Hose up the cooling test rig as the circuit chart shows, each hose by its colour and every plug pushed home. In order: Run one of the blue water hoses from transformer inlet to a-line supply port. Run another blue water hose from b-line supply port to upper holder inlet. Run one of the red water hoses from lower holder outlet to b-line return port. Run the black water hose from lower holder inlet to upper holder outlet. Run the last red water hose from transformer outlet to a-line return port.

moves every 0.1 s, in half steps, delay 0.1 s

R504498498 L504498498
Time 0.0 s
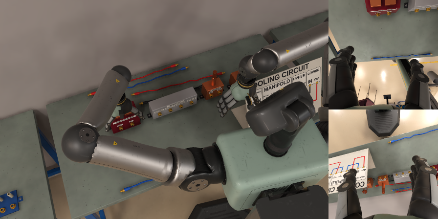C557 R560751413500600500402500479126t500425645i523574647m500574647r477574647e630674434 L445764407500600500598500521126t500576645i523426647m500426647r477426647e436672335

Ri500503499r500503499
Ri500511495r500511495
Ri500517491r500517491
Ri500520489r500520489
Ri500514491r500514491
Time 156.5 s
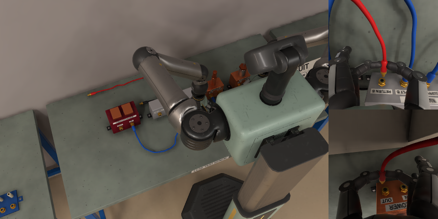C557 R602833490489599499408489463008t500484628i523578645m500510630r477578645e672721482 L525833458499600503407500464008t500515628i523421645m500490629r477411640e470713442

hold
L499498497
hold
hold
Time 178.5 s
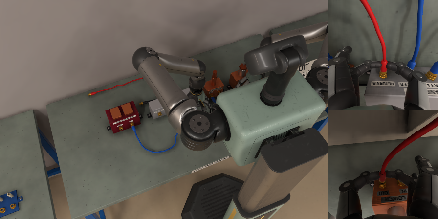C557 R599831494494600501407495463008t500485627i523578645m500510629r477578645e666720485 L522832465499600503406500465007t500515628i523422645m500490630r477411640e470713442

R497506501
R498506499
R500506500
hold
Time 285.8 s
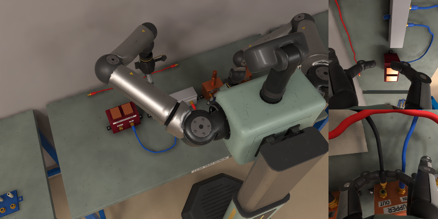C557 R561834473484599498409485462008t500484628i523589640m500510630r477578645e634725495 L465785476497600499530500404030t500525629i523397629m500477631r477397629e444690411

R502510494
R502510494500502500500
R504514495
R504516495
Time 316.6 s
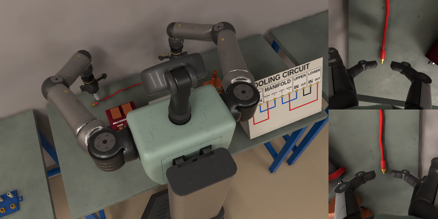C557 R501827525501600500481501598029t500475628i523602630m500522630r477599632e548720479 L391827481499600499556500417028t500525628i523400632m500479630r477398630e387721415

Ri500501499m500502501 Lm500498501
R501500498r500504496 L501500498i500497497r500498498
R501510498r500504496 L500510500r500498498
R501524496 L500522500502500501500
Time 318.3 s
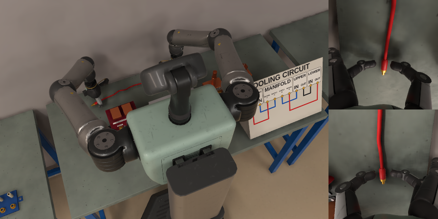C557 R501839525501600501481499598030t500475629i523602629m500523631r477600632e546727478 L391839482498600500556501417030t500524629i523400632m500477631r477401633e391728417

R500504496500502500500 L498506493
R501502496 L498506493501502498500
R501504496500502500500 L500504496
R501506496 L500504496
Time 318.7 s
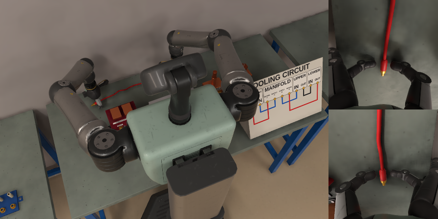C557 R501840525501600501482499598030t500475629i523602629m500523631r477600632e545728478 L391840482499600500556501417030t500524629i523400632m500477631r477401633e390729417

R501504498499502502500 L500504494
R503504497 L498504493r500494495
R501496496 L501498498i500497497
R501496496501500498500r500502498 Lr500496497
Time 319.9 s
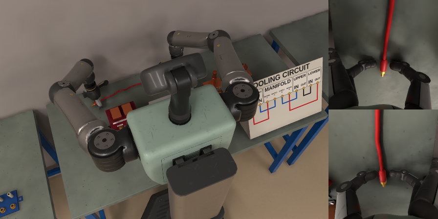C557 R501841525501600501483499599024t500478629i523602629m500520630r477599632e545729478 L391841481499600500556501417024t500522629i523399630m500480631r477397629e390730416

Rt500503500m500495500 Lt500497500m500505500
Rm500495500 L503500499i500498498m500505500
Rt500503500m500495500 Lt500497500m500505500
Rt500503500m500495500 Lt500497500m500505500
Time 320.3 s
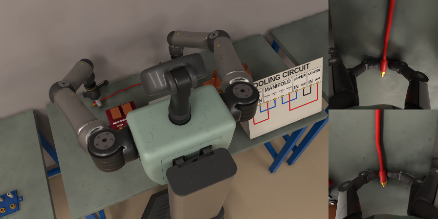C557 R501841525501600501484499599016t500481629i523602629m500515630r477599632e545729478 L391841481499600500556501417016t500519629i523400631m500485630r477397629e390730416

Rt500504500m500495500 Lt500497500m500505500
Rt500499500m500499500 Lt500501500m500501500
R501500498t500503498i500498502m500493496r500502498 Lt500496498i500499499m500507496r500503502
Rt500508495i500494505m500486491r500499501 Lt500491494i500502501m500515490r500506505
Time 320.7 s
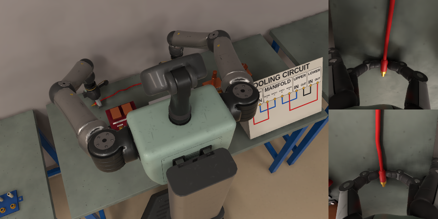C557 R501841525501600501483499599012t500482629i523602629m500512631r477599632e545729478 L391841481499600501556501417012t500518629i523400632m500488631r477397629e390730416

Rt500513492m500480486r500496503 Lt500487492i500505504m500520486r500506505
Ri500494505m500482488r500494505 Li500507505m500518488r500506505
Rt500514493i500494505m500481489r500492506 Lt500487493i500507506m500519488r500506505
R502500494t500513493i500494505r500494505 L502502494i500507505m500519489r500506505
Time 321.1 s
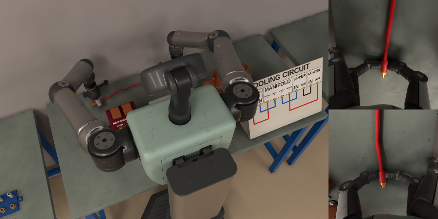C557 R501841525501600502483499599008t500484628i523598633m500510629r477598633e545729478 L391841482499600501556502417009t500516627i523404635m500490629r477403634e390730416

Ri500494505r500493505 Li500506505r500507505
Ri500494505m500481488r500493505 Li500507505
hold
Ri500492506
Lm500519488r500507504
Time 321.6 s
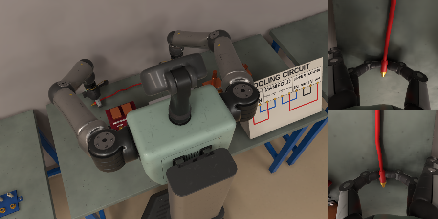C557 R501840526501600502484498599008t500484628i523596635m500510630r477595635e545729478 L390841482498600502556503417008t500516628i523405635m500490629r477405635e390730416

hold
Rr500493505
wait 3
R504500491 L504500491
R504494491 L504494491496502499500
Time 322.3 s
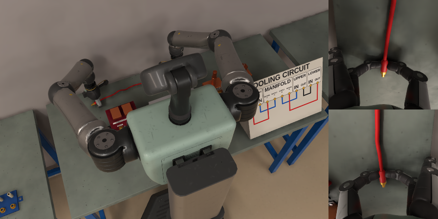C557 R501840526501600503484497599008t500484628i523594636m500510630r477594637e546729478 L390840482498600502556503417008t500516628i523405636m500490629r477406636e390730416

R505486493496498500500 L504486491496504499500r500507504
R505476493496496500500 L504474489496504499500i500505504r500507504
R505462493496494500500 L504460491496506499500i500504503r500507504
R504450491498490499500 L503450493498510499500
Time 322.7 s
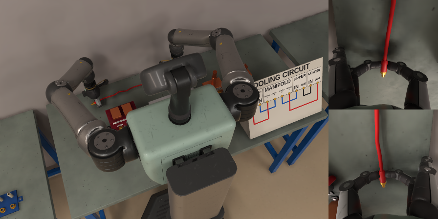C557 R501837525500600501481499598008t500484628i523589640m500510630r477589640e547727478 L391837480499600500553501416008t500516628i523410639m500490629r477413640e388728415

R507440483500486500500 L507442488498514499500i500501500r500505503
R508432480500484500500 L511436483498516499500r500505503
R509428478500482500500e523450501 L514430480500518500500e483452489
R507428477498480499500 L513430477500522500500i500503502r500504502
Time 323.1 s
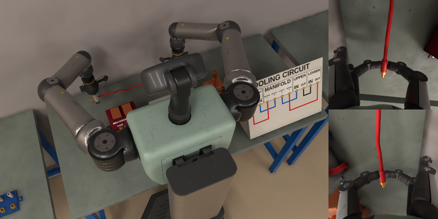C557 R502823522500600501471499596008t500484628i523589640m500510630r477588640e554718479 L393824478499600500544500410008t500516628i523413641m500490629r477419643e384720413

R508434475498478499500 L514434475498522499500i500506503
R509436471500478500500 L515436474498522499500
R508440462500478500500 L517436468500524500500i500502501
R509442456498478499500 L515436461500524500500i500503501
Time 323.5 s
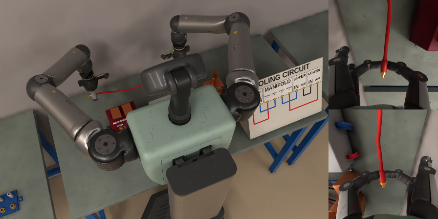C557 R504809516500600501455499590008t500484628i523589640m500510630r477588640e561708479 L396809473498600500528500404008t500516628i523418643m500490629r477422645e379709408

R506440451498476499500e523460492 L517438457498524499500e483460472
R506438446500476500500 L520442454498524499500e489452474
R506446446500474500500 L525450452498526499500i500503501e492448476
R506462446498474499500 L525464452498526499500
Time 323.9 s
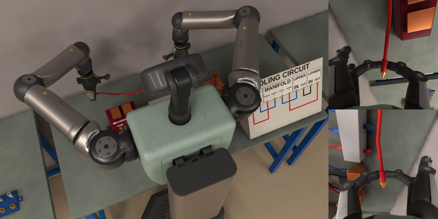C557 R505796505500600501440499580008t500484628i523589640m500510630r477588640e568699477 L400796464499600500509500400008t500516628i523421644m500490629r477422645e375700400

R502478447498472499500 L528480455498526499500
R500492446500472500500 L530494456500528500500
R499498444500472500500 L530498456500528500500
R496498438498470499500 L532498457498528499500e495492490
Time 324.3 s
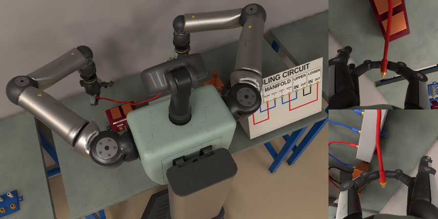C557 R506792494500600501424499565008t500484628i523589640m500510630r477588640e572695475 L406793454498600501488500401008t500516628i523422645m500490629r477422645e372695395

R493498437498470499500 L534496458498530499500
R487498439500470500500e487492501 L535496456500530500500
R485498440500472500500 L531498459500530500500
R484498442500474500500 L530498462500528500500
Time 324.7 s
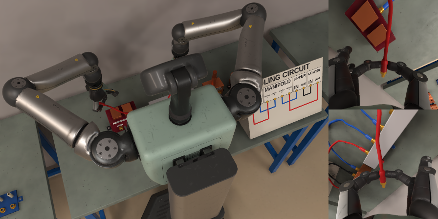C557 R504792480500600501411500546008t500484628i523589640m500510630r477588640e572694475 L413792445498600501465500406008t500516628i523422645m500490629r477422645e371693392

R486500454498478499500 L528498468499522497500
R489500463497482501500 L524498473498516499500
R491500473499488502500 L516500481500512500500
R494500483500492500500 L509500488500508500500
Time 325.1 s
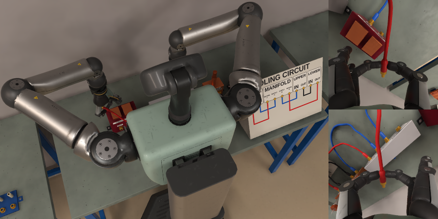C557 R500792471500600501405500531008t500484628i523589640m500510630r477588640e569693475 L418792438499600500451500413008t500516628i523422645m500490629r477422645e371693391

R497498490 L505498493
hold
hold
hold
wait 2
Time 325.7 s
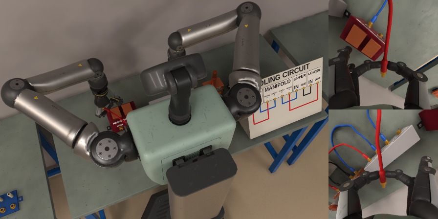C557 R500792470500600501404500529008t500484628i523589640m500510630r477588640e567693476 L419792437499600500449500414008t500516628i523422645m500490629r477422645e370693391

R500500500
hold
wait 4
Li500488494r500488494
Li500487493r500487493
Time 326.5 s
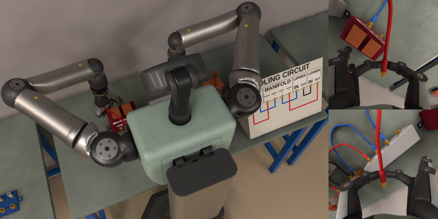C557 R500792470500600501404500529008t500484628i523589640m500510630r477588640e567693476 L419792437499600500449500414008t500516628i523422645m500490629r477422645e370693391

Li500487493r500487492
Li500487492r500488492
hold
hold
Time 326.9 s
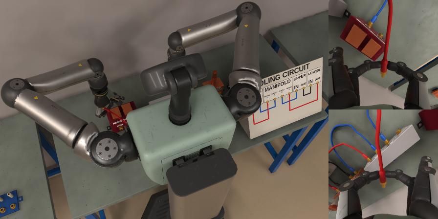C557 R500792470500600501404500529008t500484628i523589640m500510630r477588640e567693476 L419792437499600500449500414008t500516628i523406636m500490629r477406636e370693391

hold
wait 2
R498500488500496500500 L505500493500504500500
R495502479500490500500 L510504487500510500500
R488506465502482501500 L518510477502518501500e503500503
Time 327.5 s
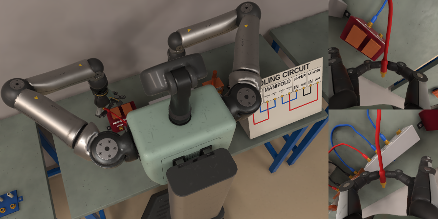C557 R499793469500600500404500528008t500484628i523589640m500510630r477588640e567693476 L419792437499600500448500415008t500516628i523402633m500490629r477402633e370693391

R480512451502476501500e464498503 L524516471502524501500
R477518444500470500500 L526522467500530500500
R475524445500466500500 L528528466499532497500
R474532447500468500500 L528532468501532498500
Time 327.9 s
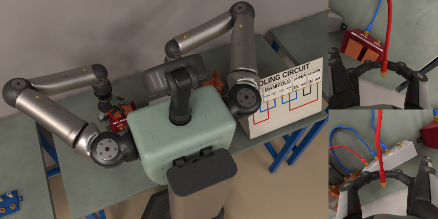C557 R495795460500600501401500510008t500484628i523589640m500510630r477588640e560693476 L424796431499600501434500425008t500516628i523402633m500490629r477402633e371694392

R474536451500470500500 L526534472500530500500
R476538458500472500500 L525538475500528500500
R475542464500472500500 L523540481500528500500e509522525
R475546471499472502500 L519544486500528500500
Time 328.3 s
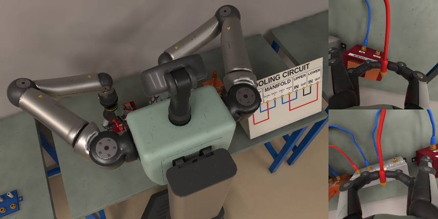C557 R489803450500600501401500487008t500484628i523589640m500510630r477588640e548698478 L429804426500600501418500443008t500516628i523402633m500490629r477402633e372699396

R477550476499474502500 L516550491500524500500
R480556479500478500500 L514556493500522500500
R483556483500482500500 L509556495502518501500
R490558487500488500500e472538495 L506558496502510501500e510538517
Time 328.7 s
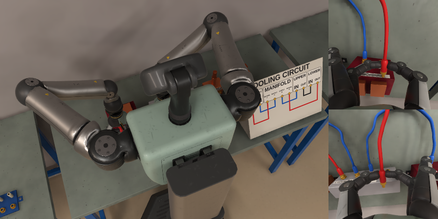C557 R484815444500600501405500467008t500484628i523589640m500510630r477588640e538707478 L433816424500600501409500460008t500516628i523402633m500490629r477402633e374706401

R496556494500494500500 L506554500500504500500
R499552497 L504550500500502500500
R501544498501498503500 L503542499500502500500
R501534498 L501532498
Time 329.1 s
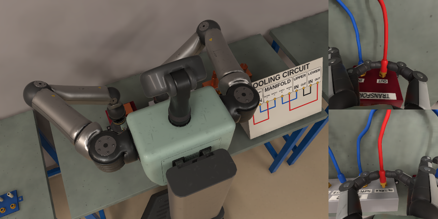C557 R482828443500600501408500462008t500484628i523589640m500510630r477588640e533715477 L434828424499600501406500465008t500516628i523402633m500490629r477402633e376714404

R501520498 L503518499e498522495
R501508498
R501502498 L501502498
hold
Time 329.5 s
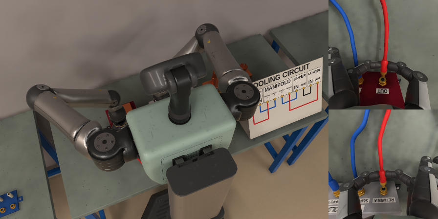C557 R482833443499600501408500461008t500484628i523589640m500510630r477588640e532719477 L434833424500600501406500465008t500516628i523402633m500490629r477402633e376719404

hold
hold
hold
L502498501
L500500504500498500500
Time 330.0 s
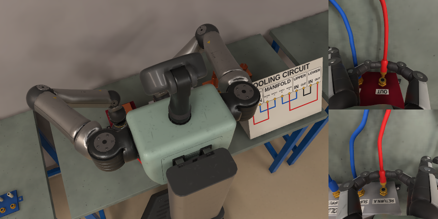C557 R482833443499600501408500461008t500484628i523589640m500510630r477588640e532719477 L434833424500600501406500465008t500516628i523402633m500490629r477402633e376719404

L501500509
L500498511500498500500
L499498508
L500498506
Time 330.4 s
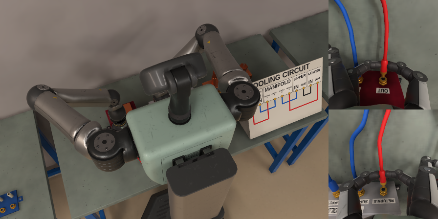C557 R482833443499600501408500461008t500484628i523589640m500510630r477588640e532719477 L433834425500600501407500464008t500516628i523402633m500490629r477402633e377719404

L500498506
L500498506
L498498506
L497498507
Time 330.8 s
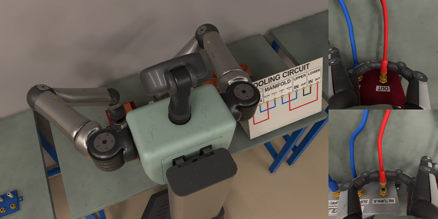C557 R482833443499600501408500461008t500484628i523589640m500510630r477588640e532719477 L433834427500600501407500464008t500516628i523402633m500490629r477402633e377719405

L499498508
L498498510
L498498510
L497500512
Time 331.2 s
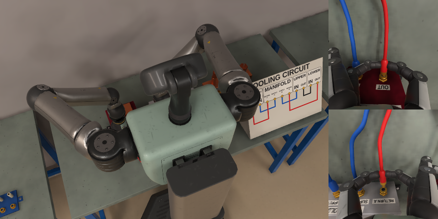C557 R482833443499600501408500461008t500484628i523589640m500510630r477588640e532719477 L432834428500600501407500464008t500516628i523402633m500490629r477402633e377719405

L497500514
L496500516502498501500
L495500517
L495500519
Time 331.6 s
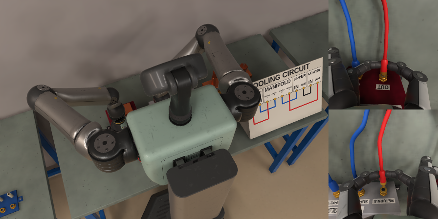C557 R482833442499600501408500461008t500484628i523589640m500510630r477588640e532719477 L432834428500600501407500463008t500516628i523402633m500490629r477402633e377719405

L502500501500500500500
hold
hold
hold
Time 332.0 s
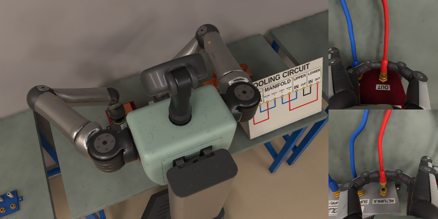C557 R482833443499600501408500461008t500484628i523589640m500510630r477588640e532719477 L432834428500600501407500463008t500516628i523402633m500490629r477402633e377719404

hold
hold
hold
L500498506502500501500
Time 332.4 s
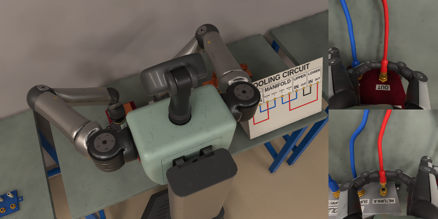C557 R482833443499600501408500461008t500484628i523589640m500510630r477588640e532719477 L432834428500600501407500463008t500516628i523402633m500490629r477402633e377719404

L499496508
L498498510
L497498512
L497498514
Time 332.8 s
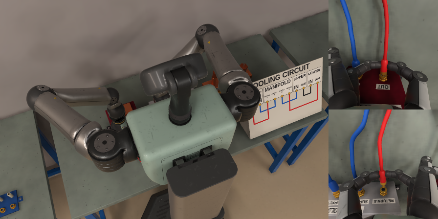C557 R482833442499600501408500461008t500484628i523589640m500510630r477588640e532719477 L432834428500600501407500463008t500516628i523402633m500490629r477402633e377719404

L494498515
L493498517
L495498519
L494496521
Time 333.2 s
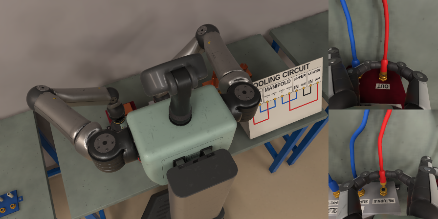C557 R482833442499600501408500461008t500484628i523589640m500510630r477588640e532719477 L432834429500600501407500464008t500516628i523402633m500490629r477402633e376719404

L493496523
L494498521
L495498519
L502500501500500500500
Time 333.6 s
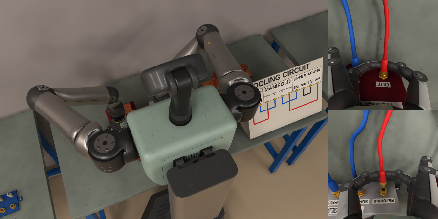C557 R482833442499600501408500461008t500484628i523589640m500510630r477588640e532719477 L432833430500600501407500464008t500516628i523402633m500490629r477402633e377719404

hold
hold
L501498503
hold
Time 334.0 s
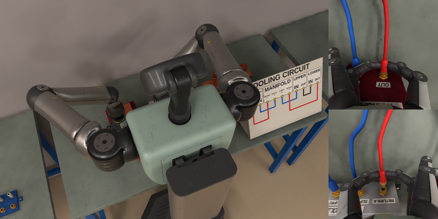C557 R482833443499600501408500461008t500484628i523589640m500510630r477588640e532719477 L432833429500600501407500464008t500516628i523402633m500490629r477402633e376719404

hold
L502500501
L501500498
L501500496
hold
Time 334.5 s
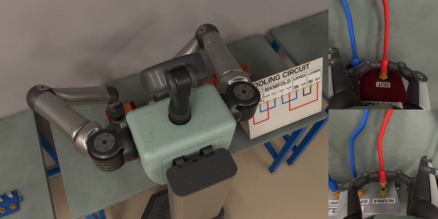C557 R482833443499600501408500461008t500484628i523589640m500510630r477588640e532719477 L432833429500600501407500464008t500516628i523402633m500490629r477402633e376719404

L504500495
hold
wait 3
R502498501
R501496503500504500500
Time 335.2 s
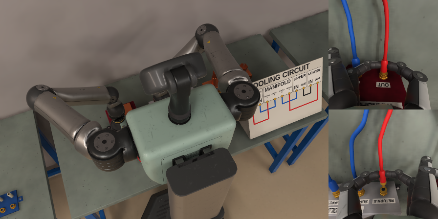C557 R482833443499600501408500461008t500484628i523589640m500510630r477588640e532719477 L432833429500600501407500463008t500516628i523402633m500490629r477402633e376719404

R501496503
R501498503500502500500
R501498503500502500500
R499500504
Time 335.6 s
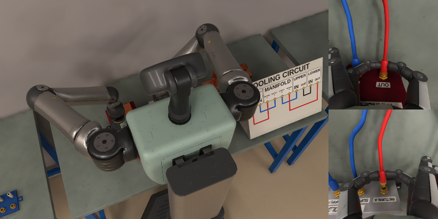C557 R481833444499600501407500463008t500484628i523589640m500510630r477588640e532719477 L432833429500600501407500463008t500516628i523402633m500490629r477402633e376719404

R499500504
R499500502
R499498504
R500498504
